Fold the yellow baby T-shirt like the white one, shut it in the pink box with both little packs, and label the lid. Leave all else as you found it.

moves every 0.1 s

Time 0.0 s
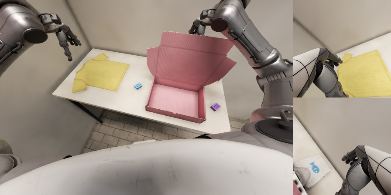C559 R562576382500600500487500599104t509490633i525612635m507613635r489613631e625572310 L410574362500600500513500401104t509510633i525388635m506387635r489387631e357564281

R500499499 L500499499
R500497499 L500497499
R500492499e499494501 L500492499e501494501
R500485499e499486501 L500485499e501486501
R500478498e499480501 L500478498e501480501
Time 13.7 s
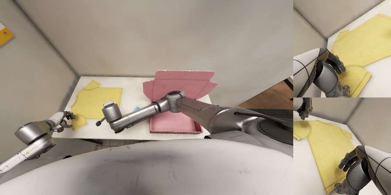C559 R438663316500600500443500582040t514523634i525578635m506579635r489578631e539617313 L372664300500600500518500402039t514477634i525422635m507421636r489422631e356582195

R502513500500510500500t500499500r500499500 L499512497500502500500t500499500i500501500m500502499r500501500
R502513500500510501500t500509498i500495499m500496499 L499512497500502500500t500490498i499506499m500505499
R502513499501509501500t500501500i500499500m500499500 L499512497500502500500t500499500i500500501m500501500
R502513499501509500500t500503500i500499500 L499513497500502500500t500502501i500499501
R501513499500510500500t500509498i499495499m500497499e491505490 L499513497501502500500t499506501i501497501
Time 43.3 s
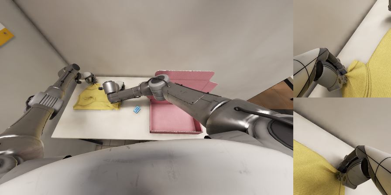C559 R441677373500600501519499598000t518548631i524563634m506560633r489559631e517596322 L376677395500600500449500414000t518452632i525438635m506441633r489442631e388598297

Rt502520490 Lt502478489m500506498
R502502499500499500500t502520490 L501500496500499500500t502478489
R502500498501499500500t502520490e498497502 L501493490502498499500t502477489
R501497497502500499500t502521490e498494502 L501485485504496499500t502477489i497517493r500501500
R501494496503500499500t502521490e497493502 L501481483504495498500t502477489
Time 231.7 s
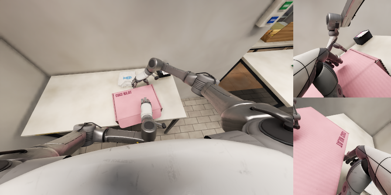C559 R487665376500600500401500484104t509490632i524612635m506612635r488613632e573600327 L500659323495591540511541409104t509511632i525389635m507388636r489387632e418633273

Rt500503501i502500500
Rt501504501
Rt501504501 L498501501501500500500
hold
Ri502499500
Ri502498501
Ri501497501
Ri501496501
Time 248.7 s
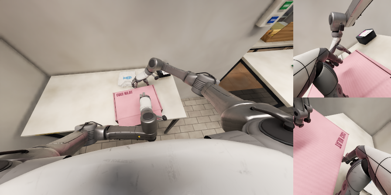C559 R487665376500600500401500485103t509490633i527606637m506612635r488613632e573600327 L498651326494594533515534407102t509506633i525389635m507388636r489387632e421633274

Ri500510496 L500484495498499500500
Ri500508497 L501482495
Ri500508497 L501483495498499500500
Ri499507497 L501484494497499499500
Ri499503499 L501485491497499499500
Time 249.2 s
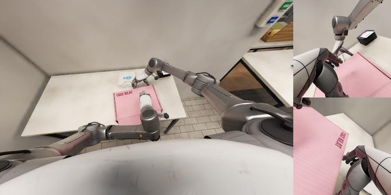C559 R487665376500600500401500485104t509490633i526613634m506612635r488613632e573600327 L499643324495596529517529406104t509510633i525389635m507388636r489387632e425634273

Ri499500500 L502485488497499499500
Ri500499500 L504485486497499500500e518507491
L504485485496499500500e526514475
L503489488e523513474
hold
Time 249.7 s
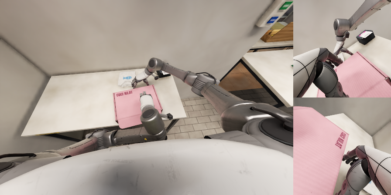C559 R487665376500600500401500485104t509490633i525612634m506612635r488613632e573600327 L500636318495597523518523405104t509510633i525389635m507388636r489387632e435638266

hold
hold
hold
hold
hold
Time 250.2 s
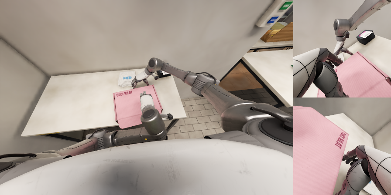C559 R487665376500600500401500485104t509490633i525613634m506612635r488613632e573600327 L500636318495597523519524405104t509510633i525389635m507388636r489387632e435639265

L499499498
hold
L499500498
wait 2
L500500499499507501500
L500500499499514502500
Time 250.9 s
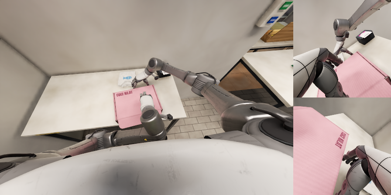C559 R487665376500600500401500485104t509490633i525613634m506612635r488613632e573600327 L500636317495597523515523404104t509510633i525389635m507388636r489387632e434638265

L499500498499517503500
L499501498499517503500
L501501497498518503500
L501501496498518503500e477492511
L501501496498517503500e476491512
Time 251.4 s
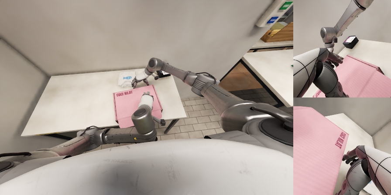C559 R487665376500600500401500485104t509490633i525613634m506612635r488613632e573600327 L501637317496598521483521404104t509510633i525389635m507388636r489387632e423636269

L501502497499517502500e477490510
L501502497499517502500
L501502495498517502500
L501502493498517503500
L502502491498517503500
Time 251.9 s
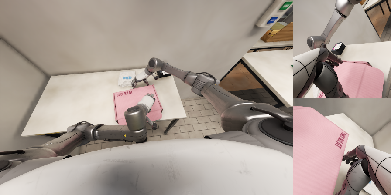C559 R487665376500600500401500485104t509490633i525613634m506612635r488613632e573600327 L502638315497598520453516413104t509510633i525389635m507388636r489387632e413631274

L502502489498517502500e481488510
L502502488499517502500e481487510
L503502486499517502500e484488510
L503503484498516503500e486489509
L503504484498516503500
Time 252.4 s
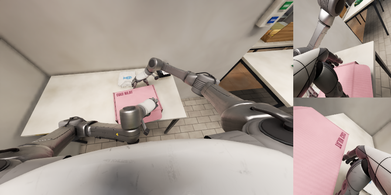C559 R487665376500600500401500485104t509490633i525613634m506612635r488613632e573600327 L503640308498598518429511431104t509510633i525389635m507388636r489387632e405625279

L504504484498517503500
L504504484498517502500
L503505484498517502500
L503507484498516503500
L504509484498516503500
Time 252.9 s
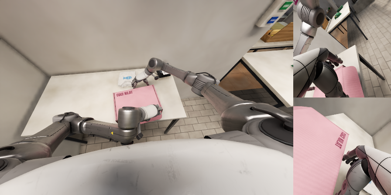C559 R487665376500600500401500485104t509490633i525613634m506612635r488613632e573600327 L505643301498599516412506453104t509510633i525389635m507388636r489387632e400620283

L505513484498515502500
L504517484498515502500
L503520485498515502500
L503521487499514502500
L502522490499511502500
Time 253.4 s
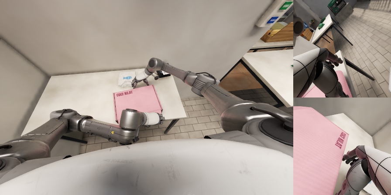C559 R487665376500600500401500485104t509490633i525613634m506612635r488613632e573600327 L507651293497599514402500479104t509510633i525389635m507388636r489387632e398617286

L501523493499509502500
L501524495499507501500e497497502
L501523496499504500500e497499500
L500514498500502500500e498500499
L499505499500501500500
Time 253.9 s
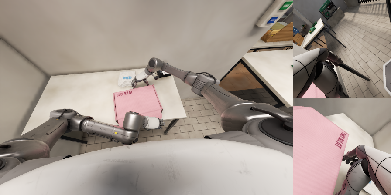C559 R487665376500600500401500485104t509490633i525613634m506612635r488613632e573600327 L507663291496599514400497491104t509510633i525389635m507388636r489387632e398617286

hold
L500499499
hold
hold
L501499499
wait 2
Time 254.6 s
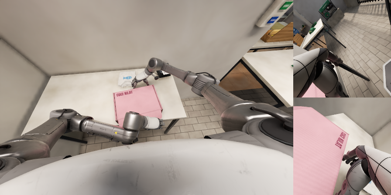C559 R487665376500600500401500485104t509490633i525613634m506612635r488613632e573600327 L508663291496599513400498492104t509510633i525389635m507388636r489387632e398617286

hold
L500505500
L500510500
L500511501
L499510502
L499508503
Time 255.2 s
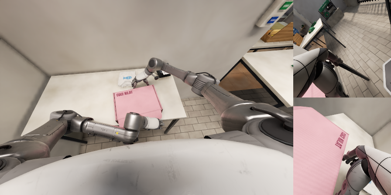C559 R487665376500600500401500485104t509490633i525613634m506612635r488613632e573600327 L508668292496599513400498492104t509510633i525389635m507388636r489387632e397618285

L499506504
L498504505
L498502506
L498501507
L498501507
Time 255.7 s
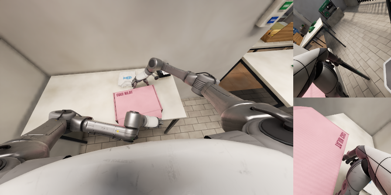C559 R487665376500600500401500485104t509490633i525613634m506612635r488613632e573600327 L507670295496599514400498492104t509510633i525389635m507388636r489387632e397617285

L498500506
L498499505
L498499505
L498500505t500501500
hold
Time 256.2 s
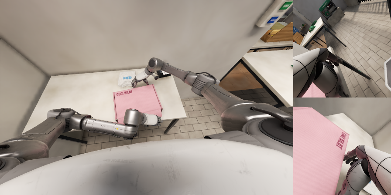C559 R487665376500600500401500485104t509490633i524613634m506612635r488613632e573600327 L506670297497599513400498492104t509509633i525389635m507388636r489387632e396615286

Ri501499501 L500499501500500500500
Lt500502500
Ri502499500 Lt500502499
Lt500503499
L499497501
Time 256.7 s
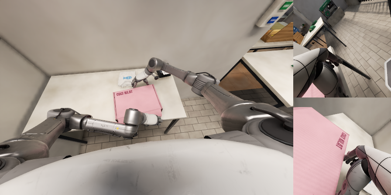C559 R487665376500600500401500485104t509490633i524612635m506612635r488613632e573600327 L506670298497599513400498491104t509509633i525389635m507388636r489387632e396615286

Ri502499501 L499494502
Ri502496501 L499492502
Ri502496501 L499492501500501500500
Ri503495501 L499491501
Ri503496501 L500490502
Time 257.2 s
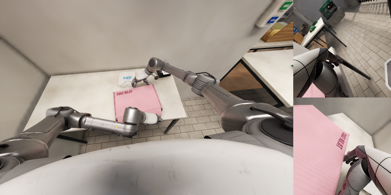C559 R487665376500600500401500485104t509490633i524610635m506612635r488613632e573600327 L506667299497599513400498491104t509509633i525389635m507388636r489387632e395614288

Ri503496501 L500489502499501500500t500503499
Ri503495502 L500489501
Ri503494502 L499490502499501500500
Ri503493502 L499490502499501500500
Ri503493501 L499489502499501500500r499500499
